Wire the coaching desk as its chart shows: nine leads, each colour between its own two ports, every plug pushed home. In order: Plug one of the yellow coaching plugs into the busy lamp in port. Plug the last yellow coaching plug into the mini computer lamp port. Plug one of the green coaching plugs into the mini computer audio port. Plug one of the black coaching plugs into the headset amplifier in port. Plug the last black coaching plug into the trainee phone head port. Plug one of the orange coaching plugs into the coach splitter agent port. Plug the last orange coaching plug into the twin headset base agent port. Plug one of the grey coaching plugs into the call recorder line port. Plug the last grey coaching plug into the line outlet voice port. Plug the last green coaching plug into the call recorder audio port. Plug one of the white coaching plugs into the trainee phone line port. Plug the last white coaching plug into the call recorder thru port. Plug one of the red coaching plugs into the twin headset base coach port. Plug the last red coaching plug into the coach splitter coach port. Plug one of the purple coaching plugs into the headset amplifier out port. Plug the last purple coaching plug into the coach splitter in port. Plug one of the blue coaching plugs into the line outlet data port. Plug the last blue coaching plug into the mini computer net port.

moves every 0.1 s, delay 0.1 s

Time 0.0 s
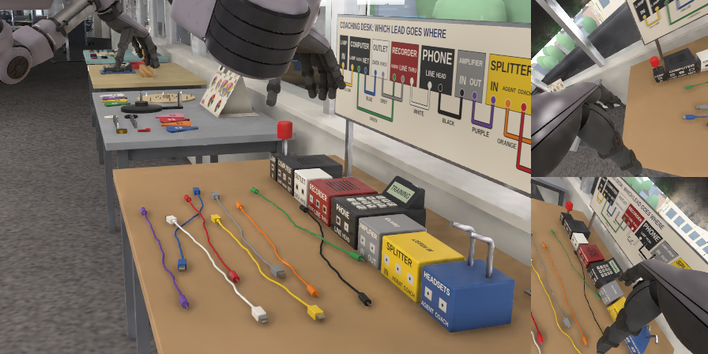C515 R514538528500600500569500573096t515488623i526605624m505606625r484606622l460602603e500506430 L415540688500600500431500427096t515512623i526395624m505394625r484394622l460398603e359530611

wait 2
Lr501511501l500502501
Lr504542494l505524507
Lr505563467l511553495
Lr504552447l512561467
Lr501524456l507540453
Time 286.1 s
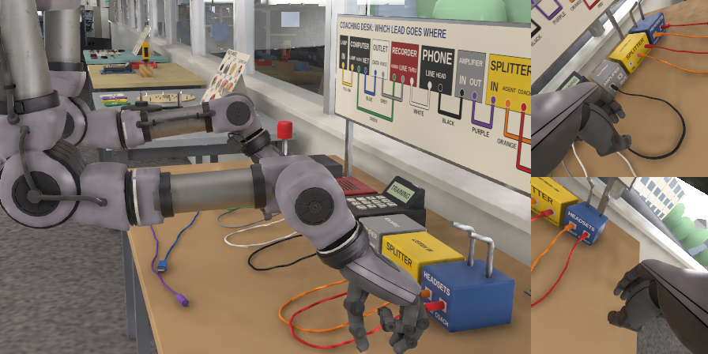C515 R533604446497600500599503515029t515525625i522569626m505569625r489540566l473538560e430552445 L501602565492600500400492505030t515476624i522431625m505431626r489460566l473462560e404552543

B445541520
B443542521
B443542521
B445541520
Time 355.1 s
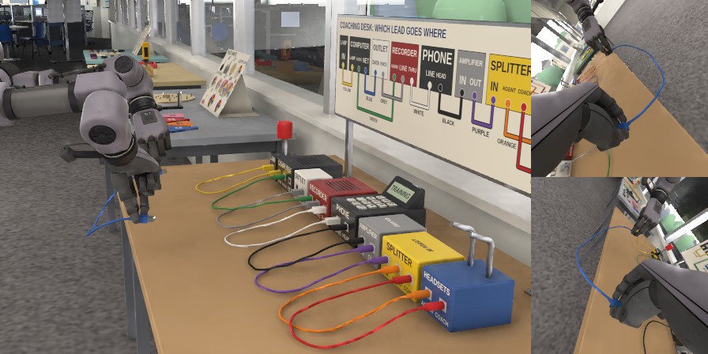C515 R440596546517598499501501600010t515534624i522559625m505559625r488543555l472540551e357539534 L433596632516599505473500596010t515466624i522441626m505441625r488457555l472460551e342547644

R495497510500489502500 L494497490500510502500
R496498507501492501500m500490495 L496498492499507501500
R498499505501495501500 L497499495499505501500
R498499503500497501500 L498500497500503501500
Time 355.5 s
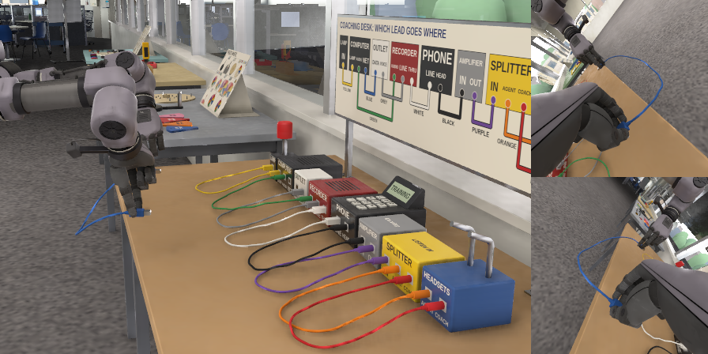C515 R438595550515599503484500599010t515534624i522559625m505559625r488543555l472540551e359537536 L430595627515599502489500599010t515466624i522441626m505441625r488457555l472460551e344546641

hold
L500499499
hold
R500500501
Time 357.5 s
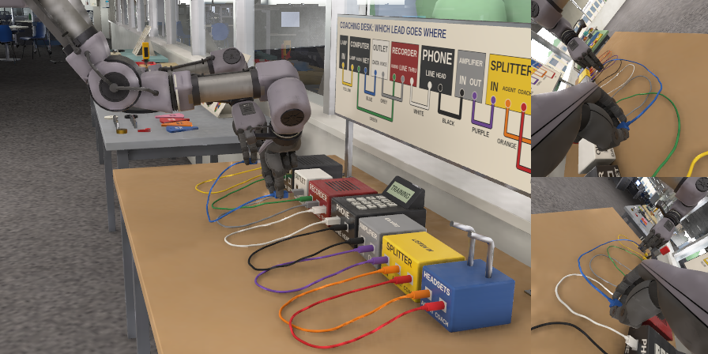C515 R512595582514599505468500595010t515533624i522559625m505559625r488543555l472540551e439537558 L494595655514599503478500598010t515466624i522441626m505441625r488457555l472460551e409546658

B519502506
hold
hold
hold
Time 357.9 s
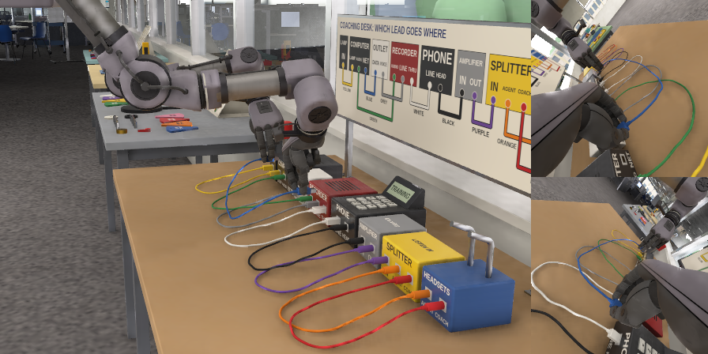C515 R519595586514599505467500594010t515533624i522559625m505559625r488543555l472540551e445537560 L500594658514599503476500597010t515466624i522441626m505441625r488457555l472460551e414546660

hold
hold
hold
hold
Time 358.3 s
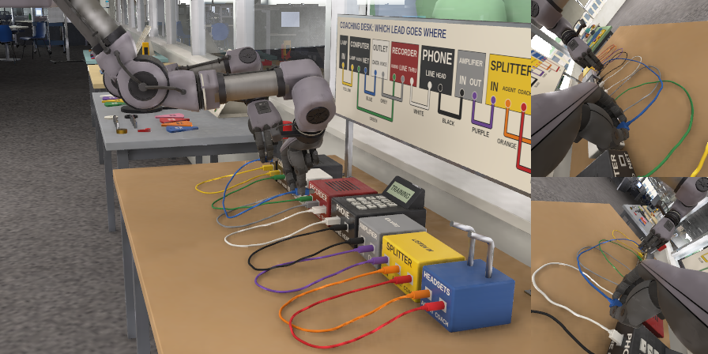C515 R518595586514599505467500594010t515533624i522559625m505559625r488543555l472540551e444537559 L499595658514599503477500597010t515466624i522441626m505441625r488457555l472460551e413546660

hold
hold
hold
hold
L500503501
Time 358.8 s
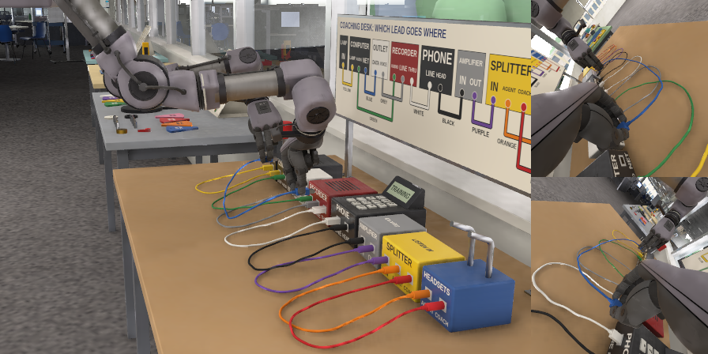C515 R518595585514599505467500594010t515533624i522559625m505559625r488543555l472540551e444537559 L499595658514599503477500597010t515466624i522441626m505441625r488457555l472460551e413546660

L499508502
L499516504500500499500
L499523506
L502527509
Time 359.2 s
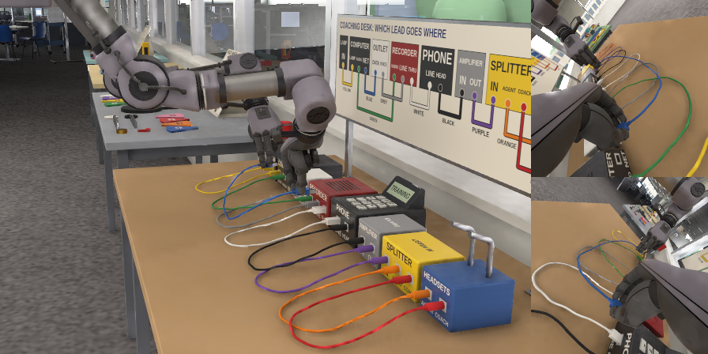C515 R518595585514599505467500594010t515533624i522559625m505559625r488543555l472540551e444537559 L499600659515599503477500597010t515466624i522441626m505441625r488457555l472460551e413546661

L507528510
L511521510
L513513508500499501500i498520491m500514493
L513506506
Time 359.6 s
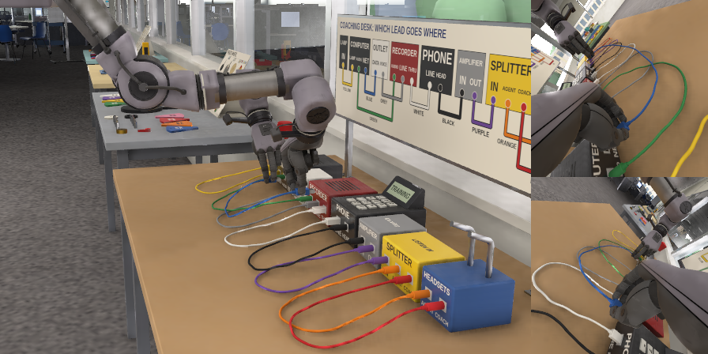C515 R518595585514599505467500594010t515533624i522559625m505559625r488543555l472540551e444537559 L502610663515599503476500597010t515466624i522441626m505441625r488457555l472460551e417544664

L511503503
L507501502
L505500501
L504500501
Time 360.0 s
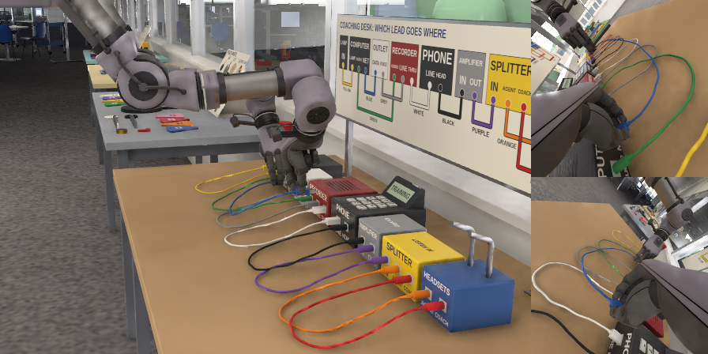C515 R518595585514599505467500594010t515533624i522559625m505559625r488543555l472540551e444537559 L506611665514599503476500597010t515466624i521441626m505441625r488457555l472460551e423541666

L504500501
L504500501500501500500
Rt502523491m500491496 L505499502
L505499502
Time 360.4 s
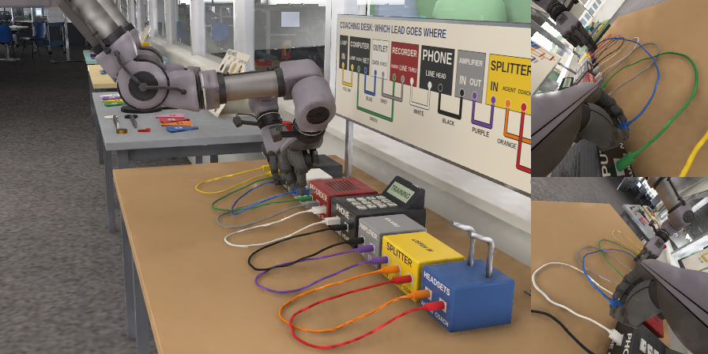C515 R518595585514599505467500594010t515533624i522559625m505559625r488543555l472540551e444537559 L508611665514599503476500597010t515466624i521441626m505441625r488457555l472460551e425539667

L504500501
L504500501
hold
hold
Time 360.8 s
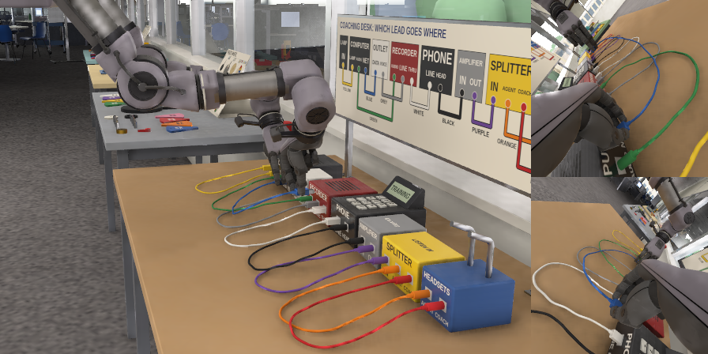C515 R518595585514599505467500594010t514534624i522559625m505559625r488543555l472540551e444537559 L509612665514599503477500597010t516466624i522441626m505441625r488457555l472460551e427538667

L506499502500502499500
L508498503500503499500
L510498504501504499500
L510498504501504499500
L511497504500504499500
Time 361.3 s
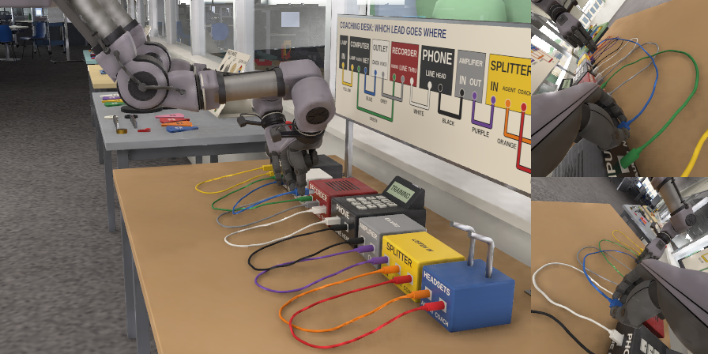C515 R518595585514599505467500594010t514534624i522559625m505559625r488543555l472540551e444537559 L510612666514599502480500598010t517466624i522441626m505442625r488457555l472460551e430536668

L511497505500503499500t501469486m500513494
L511497505
Lt501469485i498520492m500514493
L508498503501500499500
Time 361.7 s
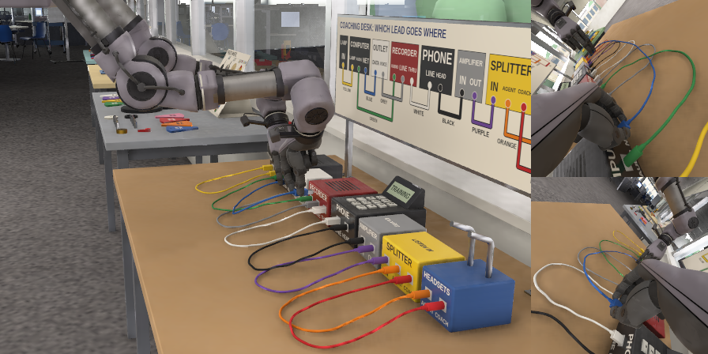C515 R518595585514599505467500594010t514534624i522559625m505559625r488543555l472540551e444537559 L511611666514599501485501599009t518465624i522440626m505442625r488457555l472460551e434533669

L507498503
Rt504523492 L504499502501496499500
L500500500501493499500t501476490i499515494m500511494
L500500500500494499500t500492497i500505498m500504498
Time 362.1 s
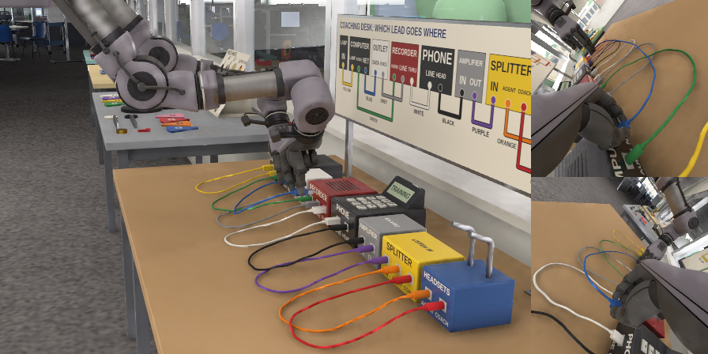C515 R518595585514599505467500594010t514534624i522559625m505559625r488543555l472540551e444537559 L511611666514599502484500599009t518465624i522440626m505441625r488457555l472460551e433534668

Lt501500500i500499500m500501500
Lt501500500m500499500
Lt501500500i500499500
Lt500500499i500499500m500499500
L500500500t500502500i500497500m500498500
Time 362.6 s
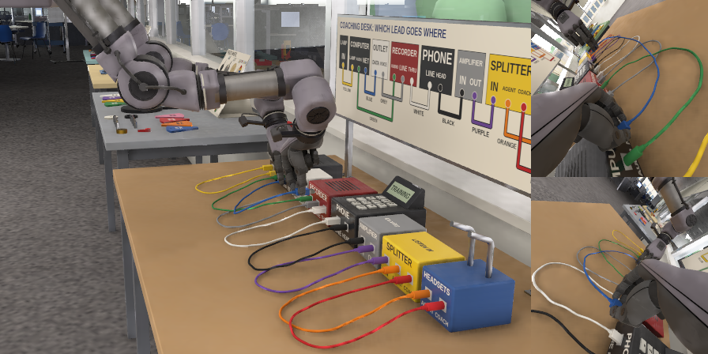C515 R518595585514599505467500594010t515534624i522559625m505559625r488543555l472540551e444537559 L511611666515599503478500598014t518468624i522438626m505439625r488457555l472460551e430536668

Lt499506500i501493500m500493500r500501503l500501502
Lt498506501i500495500r500501505l500501504
Lt498504500m500496500r500501506l500501505
Li500500499r500501505l500501505
Lt499500500l500501504
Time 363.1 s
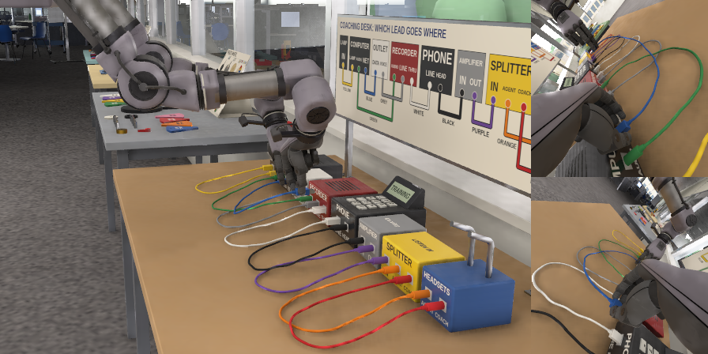C515 R518595585514599505467500594010t515534624i522559625m505559625r488543555l472540551e444537559 L511611666515599503478500598026t516473624i522432626m505433625r488458560l473461554e430536668

Li500501500r500500503l500501504
Lr500500504
Lr500500505
L499500500t500502500i500498500m500498500r500501504
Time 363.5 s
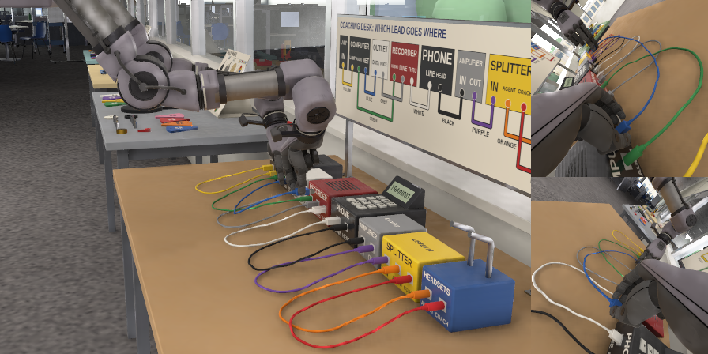C515 R518595585514599505467500594010t515534624i522559625m505559625r488543555l472540551e444537559 L511611666515599503478500598025t515473624i522433626m505433625r489459564l473462559e430536668

R499500500 L497496499r500501502
R498500499500502500500 L493491498r500501499
R493500498500505500500 L488485497
R488500497499509500500 L483482497
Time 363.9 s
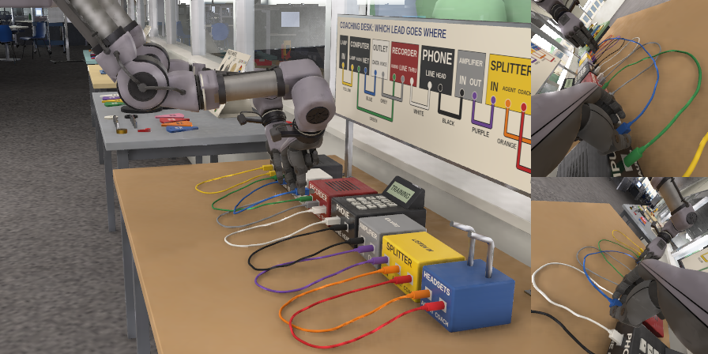C515 R518595585514599505468500595010t515534624i522559625m505559625r488543555l472540551e444537559 L510609666515599503478500598029t515475624i522431626m505431625r489460568l473462560e428538667

R483501496499513500500 L479480497
R481501496500515500500t503525490m500490496 L478482498
R483501495500513500500 L483486499
R487500496501510500500t504528488i499485494m500488494 L488491500
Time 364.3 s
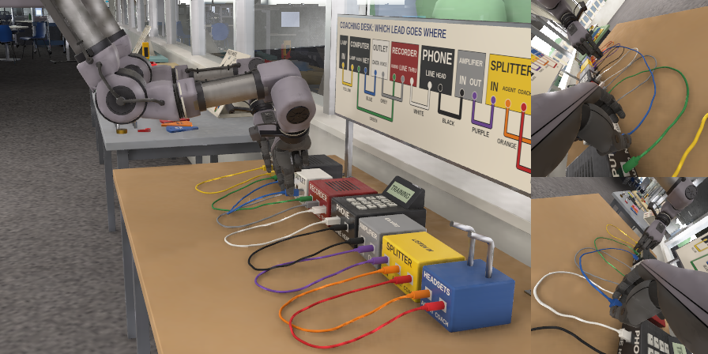C515 R512595584514599502485501599010t515534624i522559625m505559625r488543555l472540551e432544558 L502601665515599503478500598029t515475624i522431626m505431625r489460566l473462560e416544666

R493500498501506500500t505530486i499484493m500486493 L494494500
R496500499500503500500t504529487i499485494m500487494 L496497499
Rt503522491i499488495m500490495
R500500500
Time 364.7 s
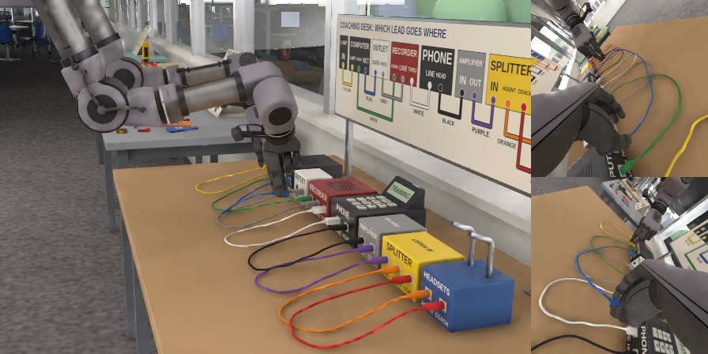C515 R508595583515599501496500600010t515535624i522560625m505559625r488543555l472540551e425547557 L498598664515599503478500598029t515475624i522431626m505431625r489460566l473462560e412546665

hold
Rm500490496
B500501501
B500507510
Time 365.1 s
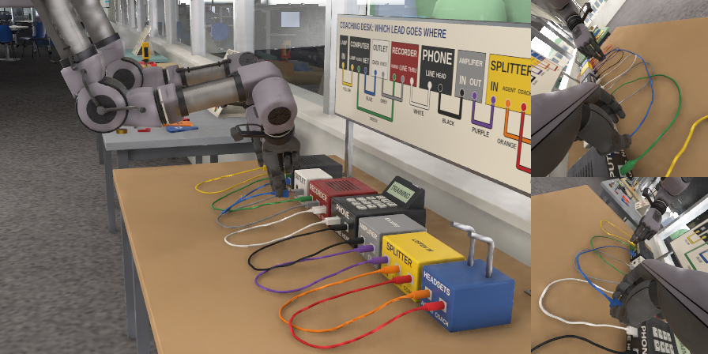C515 R508595582515599501496500600010t515534624i522560625m505559625r488543555l472540551e425547557 L498598664515599503478500598029t515475624i522431626m505431625r489460566l473462560e412546665

L500500501 B500519526
B500532543
B499542556
B499547563
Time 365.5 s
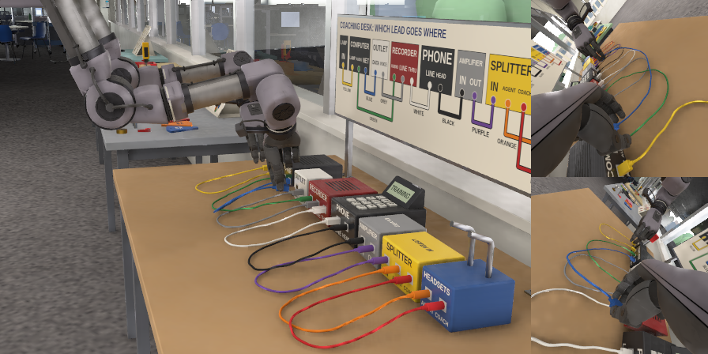C515 R508595604515599502486500599010t515534624i522560625m505559625r488543555l472540551e428547575 L491598684514599504470500595029t515475624i522431626m505431625r489460566l473462560e403546681

B499547563
B500541556
B500532544
B500520528
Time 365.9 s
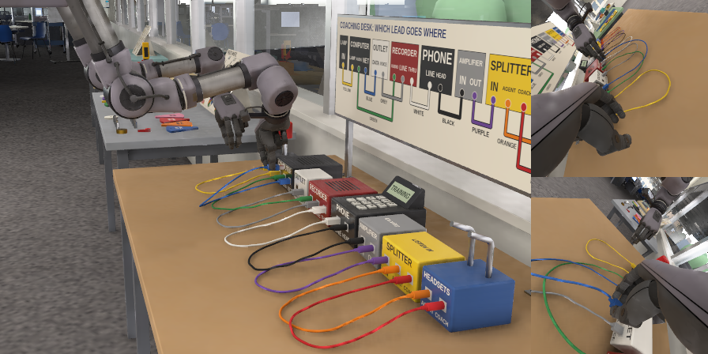C515 R502595643514599504470500596010t515534624i522560625m505559625r488543555l472540551e429547597 L472598720513599506455500589029t515475624i522431626m505431625r489460566l473462560e389546699

hold
hold
hold
hold
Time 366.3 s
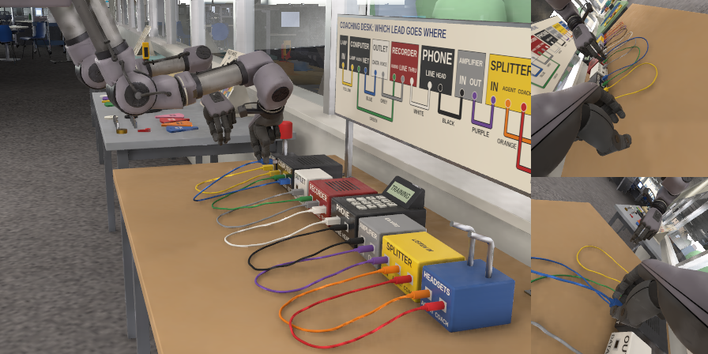C515 R500595653514599505466500594010t515534624i522560625m505559625r488543555l472540551e429547605 L466598728513599507450501587029t515475624i522431626m505431625r489460566l473462560e384546704

hold
hold
hold
hold
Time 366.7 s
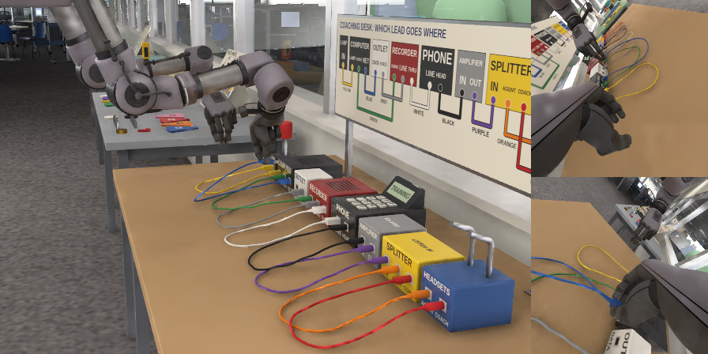C515 R500595653514599505466500594010t515534624i522560625m505559625r488543555l472540551e429547604 L466598728513599507450500587029t515475624i522431626m505431625r489460566l473462560e384546704

hold
hold
R501503499
R501508498500500499500
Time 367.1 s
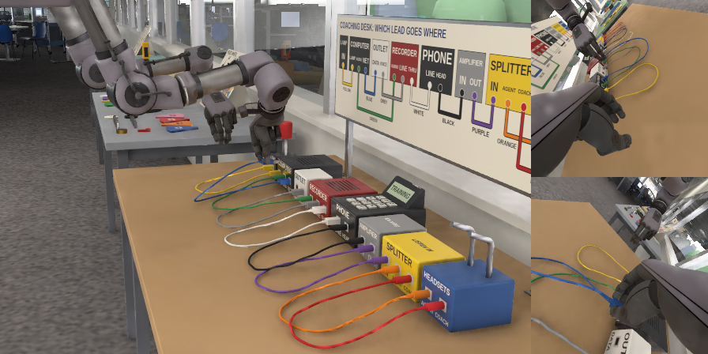C515 R500595653514599505466500594010t515534624i522560625m505559625r488543555l472540551e429547604 L466598728513599507450500587029t515475624i522431626m505431625r489460566l473462560e384546704

R503516495501500498500
R505523493501500498500
R509527492501501498500
R513527493t504525490i499486495m500488494
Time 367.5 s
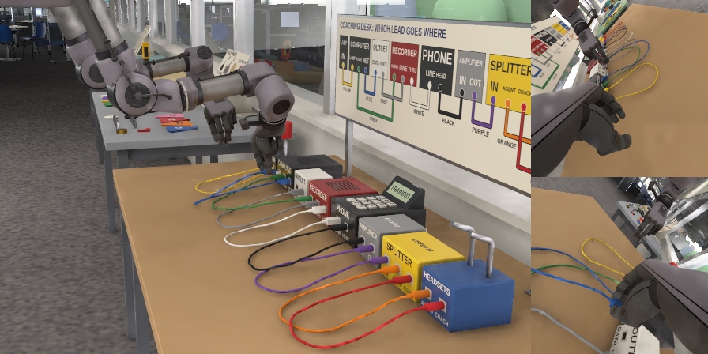C515 R502603651516599506466500594010t515534624i522560625m505559625r488543555l472540551e430547602 L466598728513599507450500587029t515475624i522431626m505431625r489460566l473462560e384546704

R515520496t504528488i499485495m500486493
R516513499t505531486i499483494m500485492
R514507502i499483493
R510503503
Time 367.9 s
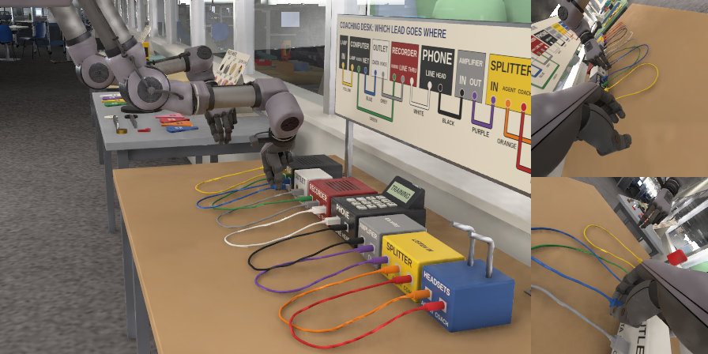C515 R508611649517598506467500594010t515534624i522560625m505559625r488543555l472540551e436545602 L466598728513599507450500587029t515475624i522431626m505431625r489460566l473462560e384546704

R507501503t504528488i499485494m500487494
R505500501t503522491i499488495m500490495
R505499501i499488496
R504500501
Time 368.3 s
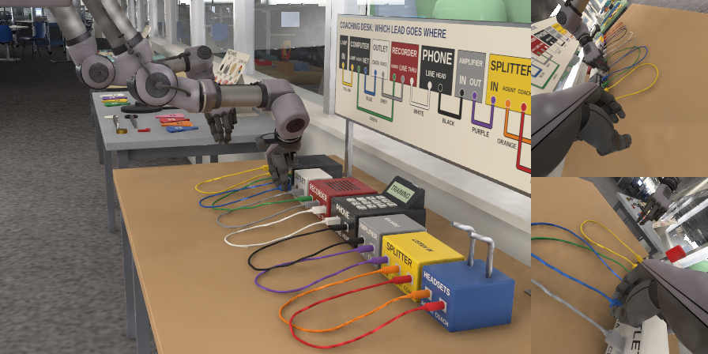C515 R511611650517598506467500594010t515534624i522559625m505559625r488543555l472540551e440542603 L466598728513599507450500587029t515475624i522431626m505431625r489460566l473462560e384546704

R504500501i499488496
R504500501500499499500
R505500501
R505499502
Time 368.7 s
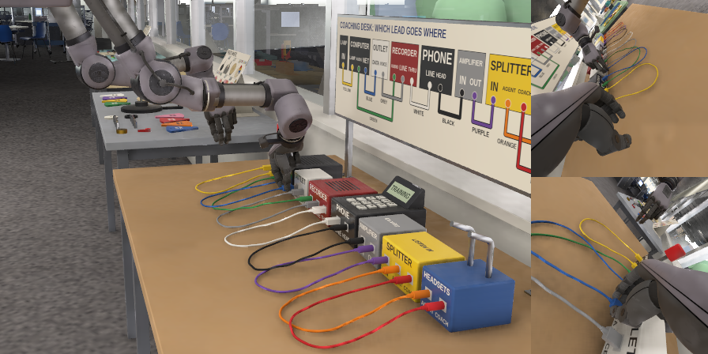C515 R513611651517598506466500594010t515534624i522560626m505559625r488543555l472540551e443541604 L466598728513599507450500587029t515475624i522431626m505431625r489460566l473462560e384546704

R505499502500500500500t503524491i499487495m500489495
R503499501t503527489i499485494m500487494
Rt503530487i499483493m500486493
Rt503531486i499482493m500485493
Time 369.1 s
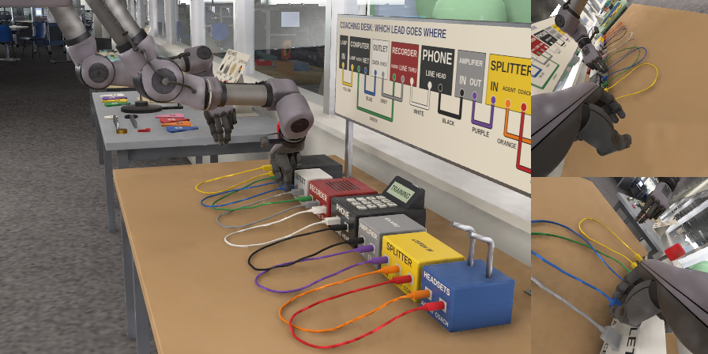C515 R513611651517598506466500594010t516534624i522560626m505559625r488543555l472540551e444540605 L466598728513599507450500587029t515475624i522431626m505431625r489460566l473462560e384546704

R503499501
R506499501500499499500
R508498501500497499500
R510497502500496500500
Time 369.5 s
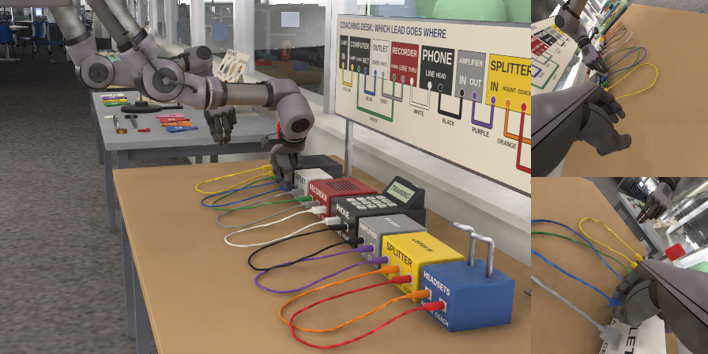C515 R514611651517598506464500593010t516534624i522560626m505559625r488543555l472540551e444540605 L466598728513599507450500587029t515475624i522431626m505431625r489460566l473462560e384546704

R510498502500496500500
R512497503500497499500
R512497503500497498500
R512496503501498498500
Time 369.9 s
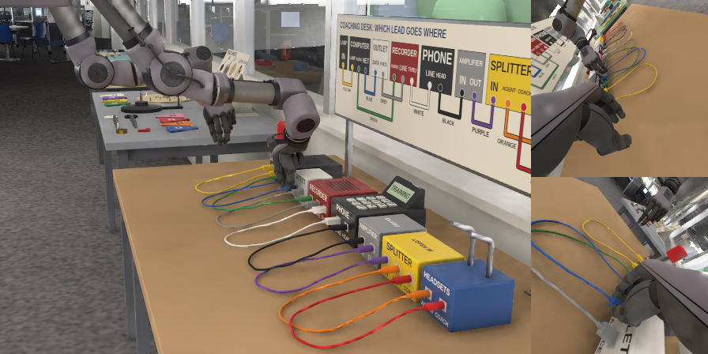C515 R515612651515599507459500591009t517535624i522561626m505559625r488543555l472540551e449537606 L465599728513599507450500587029t515475624i522431626m505431625r489460566l473462560e384546704

hold
R509498502500500499500
R507498502
R504499501500504499500
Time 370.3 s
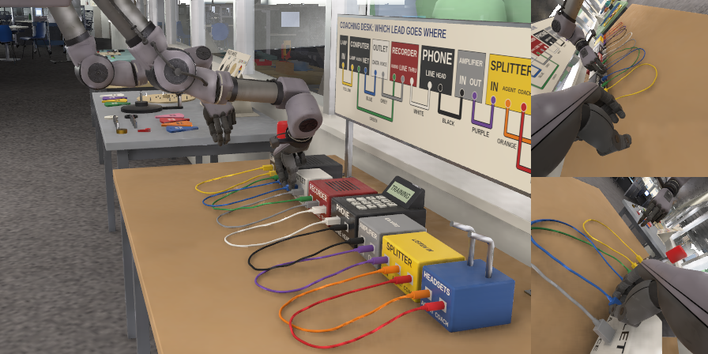C515 R516611652515599507458500591009t518535624i522561626m505559625r488543555l472540551e450536607 L465599728513599507450500587029t515475624i522431626m505431625r489460566l473462560e384546704

R500499501500507499500t501524490i499486495m500489495
R500499500500506499500t500508497i500495498m500496498
Rt501500500i500501500m500500499
R501500500t501500500m500500499
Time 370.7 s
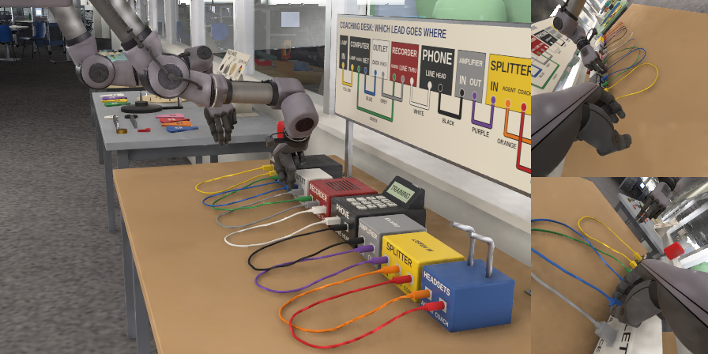C515 R516611652516598506464500593012t517534624i522561626m505560625r488543555l472540551e447538606 L466598728513599507450500587029t515475624i522431626m505431625r489460566l473462560e384546704

Rt501500500i500501500m500500499
Rt501500500i500501500m500501500
Rt501498500i500503500m500502500
Rt500493500i501506500m500506500r500499503l500499502
Rt498493500i500504500r500499505l500499504
Rt498496500r500499505l500499505
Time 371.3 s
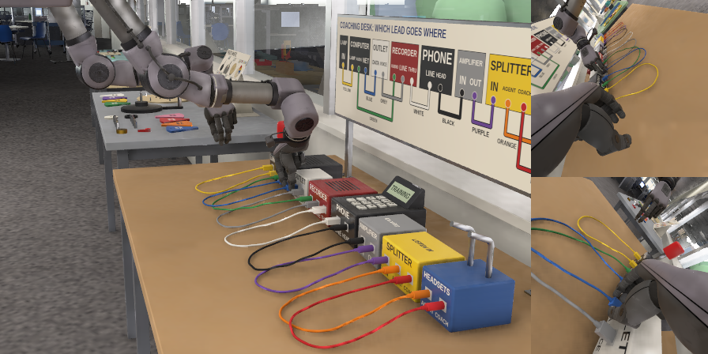C515 R516611651517598506464500593018t518531624i522565626m505563625r488543556l472540551e447538606 L466598728513599507450500587029t515475624i522431626m505431625r489460566l473462560e384546704

Rt498499500r500499505l500499505
Rr500499505l500499504
Rr500499504l500499503
Rr500499503l500499502
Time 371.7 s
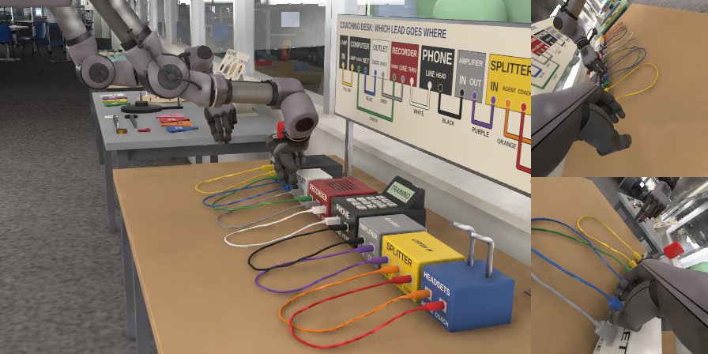C515 R516611651517598506464500593026t516526624i522567626m505567625r488542563l473538557e446538606 L466598728513599507450500587029t515475624i522431626m505431625r489460566l473462560e384546704

hold
Rt499498500i500501499m500501500r500499502
R498497500i500502499m500502500 L500499500
R494493499 L500497500
R488486497i500501500 L499495500
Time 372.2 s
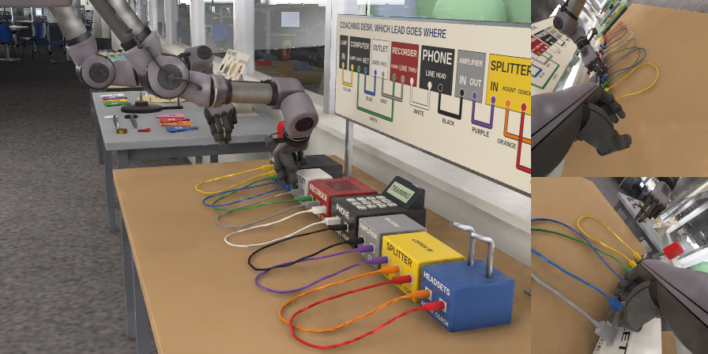C515 R515611651517598506464500593028t515525624i522568625m505568625r489540566l473537559e446539605 L466598728513599507450500587029t515475624i522431626m505431625r489460566l473462560e384546704

R482480494 L499493500
R477474491 L498489499
R472469489501499500500 L498486499
R469466488 L498485499
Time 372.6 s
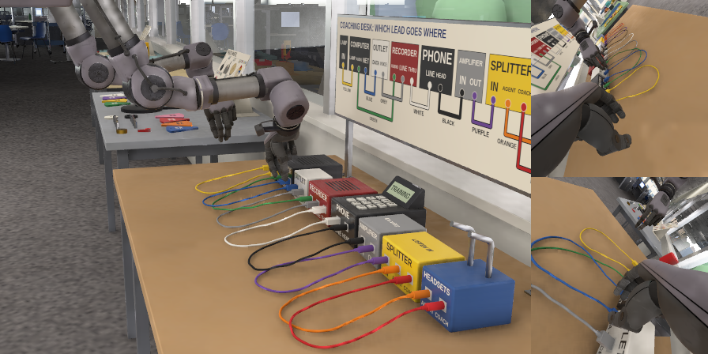C515 R509602649517598506465500593029t515525624i522569625m505569625r489540567l473537559e436545601 L466595728513599507450500587029t515475624i522431626m505431625r489460566l473462560e384546704

R468466489 L498484500
R471467492 L498480500
R476471495 L498477500
R482477497499500501500 L498478499
